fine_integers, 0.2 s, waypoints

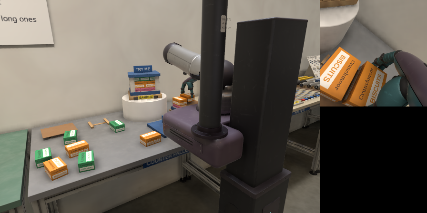R 662 -353 948, 1 0 -100, 100 -1 1, 82, tips 15 -1 125, 24 96 126, 6 96 125, -10 43 56, -22 42 51. Base. Camera -392 490 1275, 82 -49 -29, -52 -86 -3
66157,-35301,94763,22309,22094,87,8191,1477,-79,12455,2408,9610,12586,572,9614,12542,-1031,4269,5568,-2202,4221,5082,0,0,0

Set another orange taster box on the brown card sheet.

66100,-35088,94275,22352,22137,195,6713,1472,1025,12555,2355,9075,12642,520,9009,12542,-1066,4218,5623,-2161,4218,5083,3,-25,0
